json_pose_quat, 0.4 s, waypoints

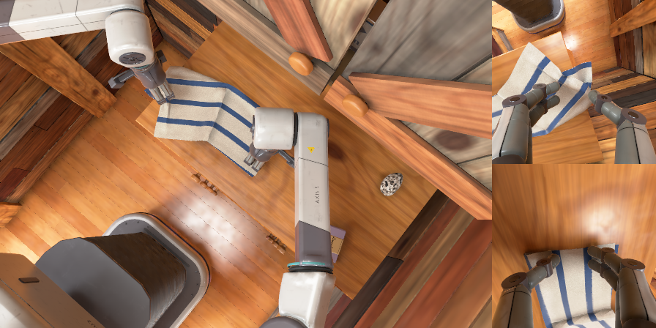R 638 -110 17, -1 0 -100, -100 0 1, 41, tips 0 -30 145, 12 28 146, -12 29 147. L 594 178 66, 0 0 -100, 37 93 0, 42, tips 0 30 145, 12 -29 146, -12 -29 146. Camera 484 -179 997, 10 9 -99, 64 -77 0
{"right": {"position": [0.638, -0.110, 0.017], "rotation": [0.002, 0.707, -0.707, -0.002], "gripper": 0.041, "thumb": [0.000, -0.030, 0.145], "index": [0.012, 0.028, 0.146], "middle": [-0.012, 0.029, 0.147]}, "left": {"position": [0.594, 0.178, 0.066], "rotation": [0.000, -0.187, -0.982, 0.001], "gripper": 0.042, "thumb": [0.000, 0.030, 0.145], "index": [0.012, -0.029, 0.146], "middle": [-0.012, -0.029, 0.146]}}

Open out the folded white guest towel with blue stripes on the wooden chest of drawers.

{"right": {"position": [0.640, -0.167, 0.017], "rotation": [0.003, 0.707, -0.708, -0.001], "gripper": 0.043, "index": [0.012, 0.029, 0.147]}, "left": {"position": [0.573, 0.109, 0.056], "rotation": [-0.001, -0.293, -0.956, 0.003], "gripper": 0.041, "index": [0.012, -0.028, 0.146]}}
